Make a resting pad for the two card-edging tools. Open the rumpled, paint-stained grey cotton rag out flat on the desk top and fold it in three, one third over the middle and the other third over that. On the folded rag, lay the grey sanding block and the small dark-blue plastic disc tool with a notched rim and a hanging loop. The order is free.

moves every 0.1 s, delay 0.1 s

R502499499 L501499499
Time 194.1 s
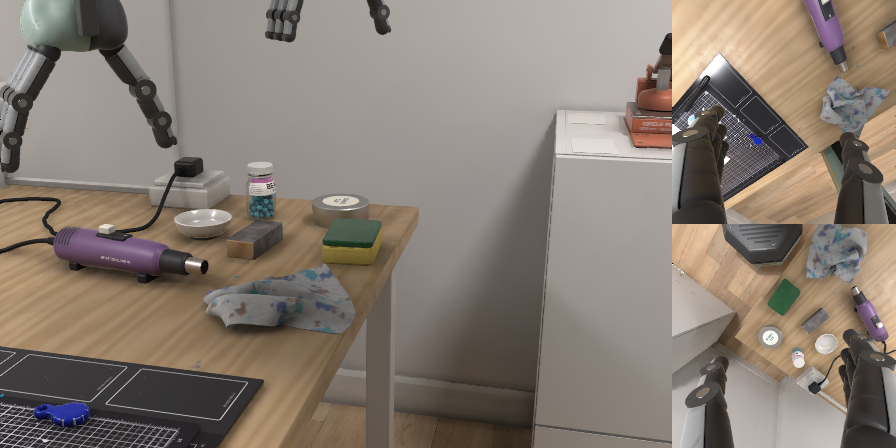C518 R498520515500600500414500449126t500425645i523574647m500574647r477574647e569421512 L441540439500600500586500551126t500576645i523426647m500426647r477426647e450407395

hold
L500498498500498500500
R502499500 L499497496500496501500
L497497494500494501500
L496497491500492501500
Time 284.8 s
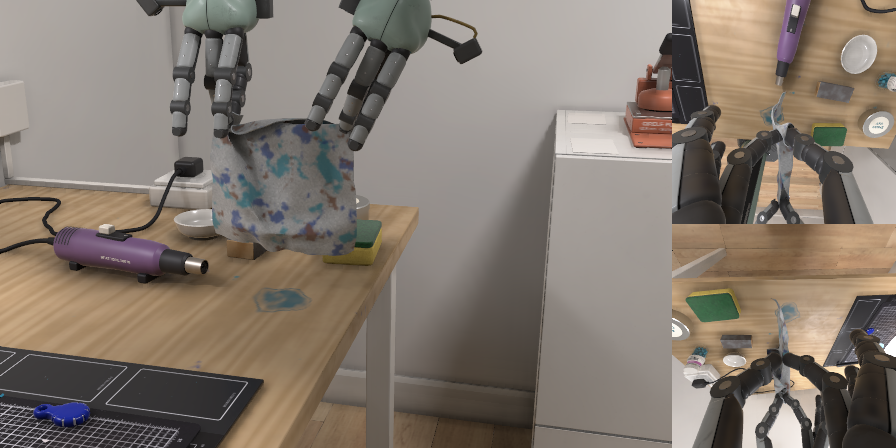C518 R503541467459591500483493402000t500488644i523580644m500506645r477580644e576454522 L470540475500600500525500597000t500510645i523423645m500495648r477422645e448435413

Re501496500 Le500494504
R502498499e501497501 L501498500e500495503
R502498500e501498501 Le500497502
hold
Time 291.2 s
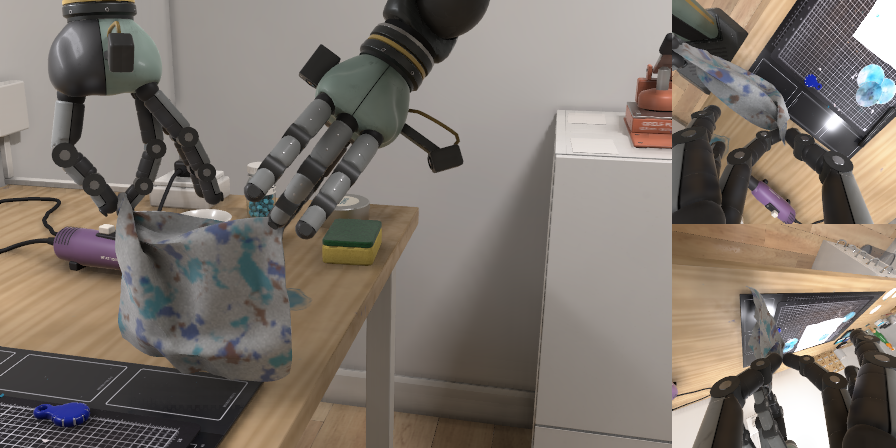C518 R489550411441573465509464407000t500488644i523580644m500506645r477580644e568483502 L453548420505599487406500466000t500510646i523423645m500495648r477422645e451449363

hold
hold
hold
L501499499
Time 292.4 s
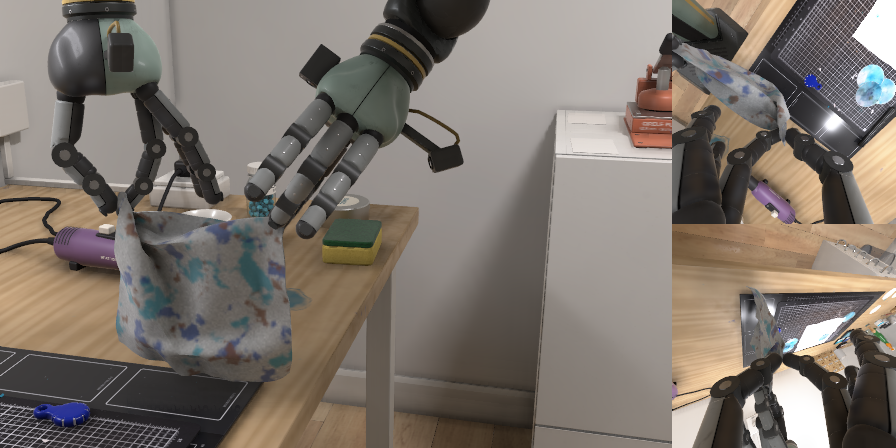C518 R489550411441573465509464407000t500488644i523580644m500506645r477580644e568483502 L453548420505599487406500466000t500510646i523423645m500495648r477422645e451449363

hold
hold
hold
hold
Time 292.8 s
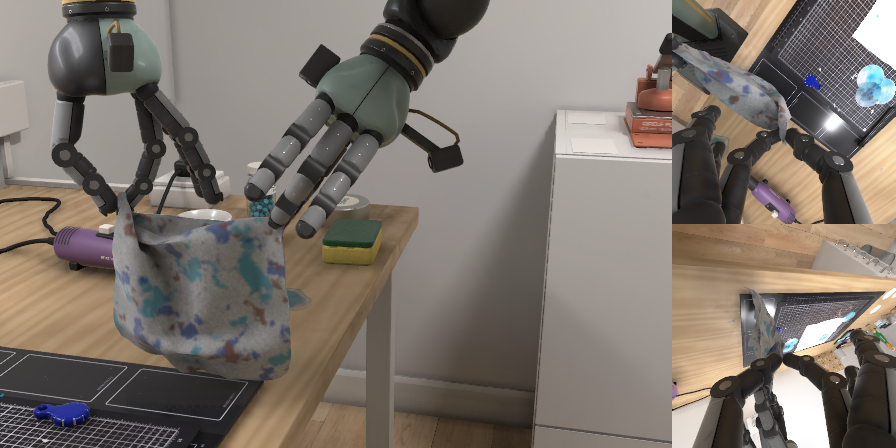C518 R489550411441573465509464407000t500488644i523580644m500506645r477580644e568483502 L453548420505599487406500466000t500510646i523423645m500495648r477422645e451449363

hold
hold
hold
hold
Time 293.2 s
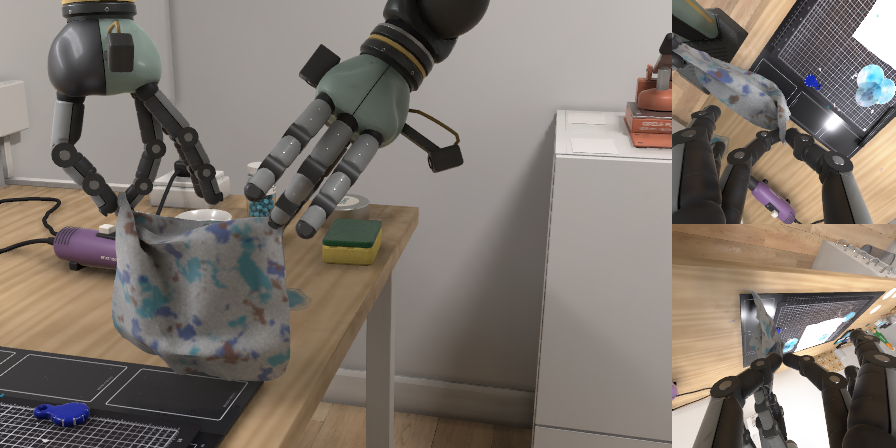C518 R489550411441573465509464407000t500488644i523580644m500506645r477580644e568483502 L453548420505599487406500466000t500510646i523423645m500495648r477422645e451449363

hold
hold
hold
hold
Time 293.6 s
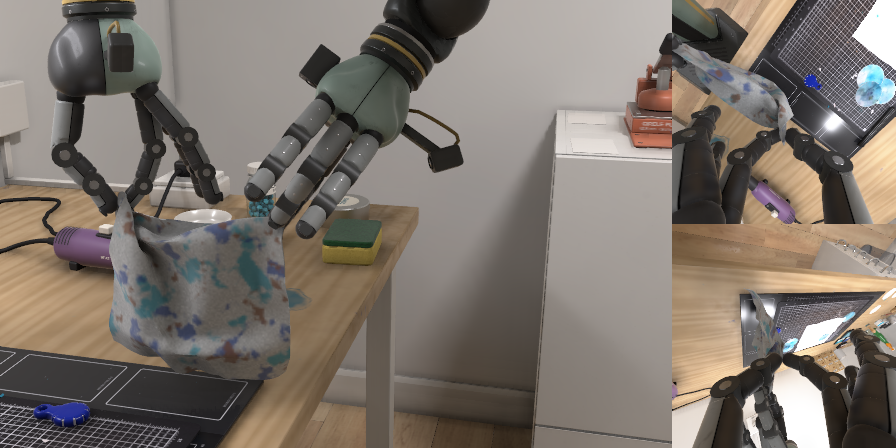C518 R489550411441573465509464407000t500488644i523580644m500506645r477580644e568483502 L453548420505599487406500466000t500510646i523423645m500495648r477422645e451449363

hold
hold
hold
hold
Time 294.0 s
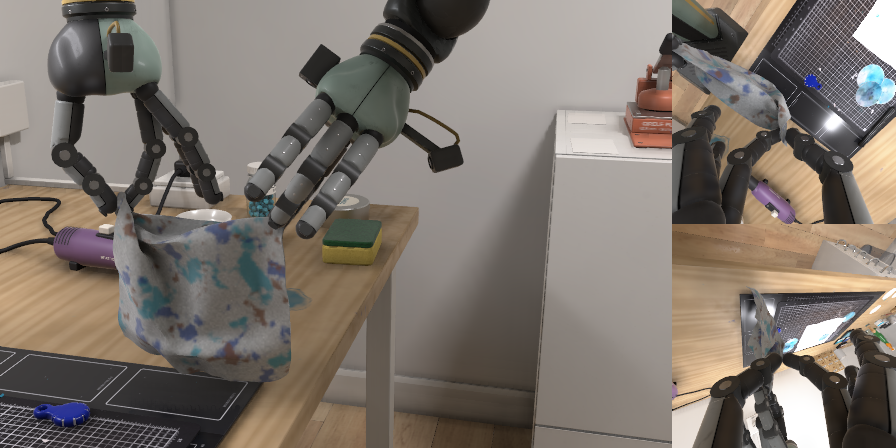C518 R489550411441573465509464407000t500488644i523580644m500506645r477580644e568483502 L453548420505599487406500466000t500510646i523423645m500495648r477422645e451449363

hold
hold
hold
hold
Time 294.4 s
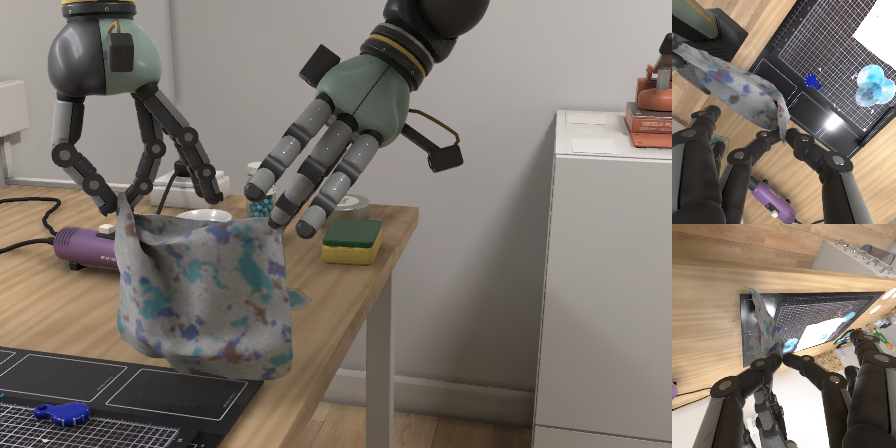C518 R489550411441573465509464407000t500488644i523580644m500506645r477580644e568483502 L453548420505599487406500466000t500510646i523423645m500495648r477422645e451449363

hold
hold
hold
hold
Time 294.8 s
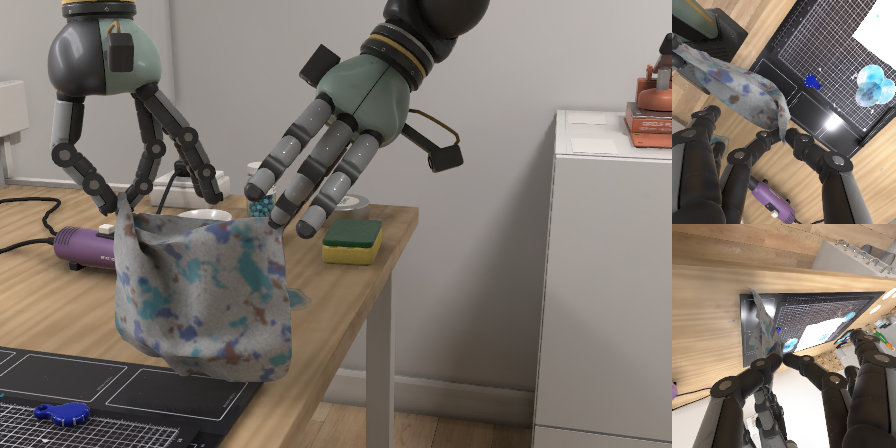C518 R489550411441573465509464407000t500488644i523580644m500506645r477580644e568483502 L453548420505599487406500466000t500510645i523423645m500495648r477422645e451449363

hold
hold
hold
hold
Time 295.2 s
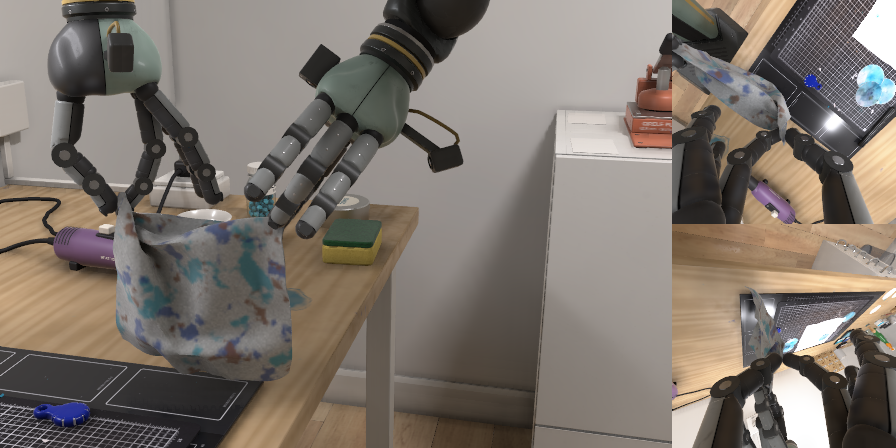C518 R489550411441573465509464407000t500488644i523580644m500506645r477580644e568483502 L453548420505599487406500466000t500510645i523423645m500495648r477422645e451449363

hold
hold
hold
hold
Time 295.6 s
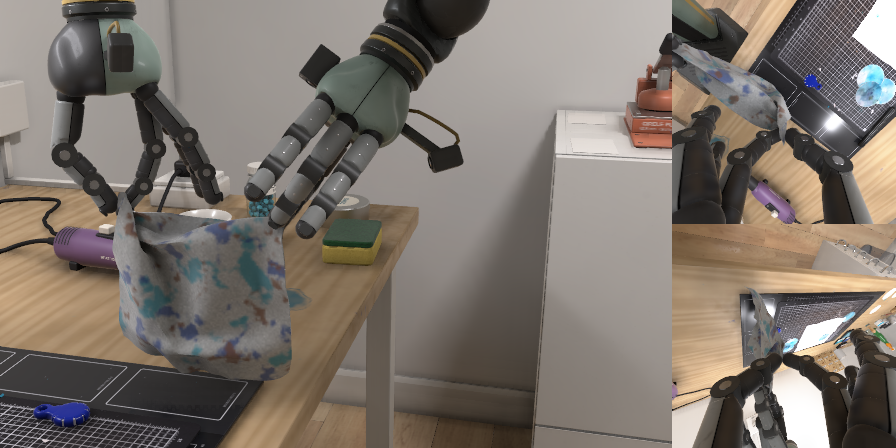C518 R489550411441573465509464407000t500488644i523580644m500506645r477580644e568483502 L453548420505599487406500466000t500510645i523423645m500495648r477422645e451449363

hold
hold
hold
hold
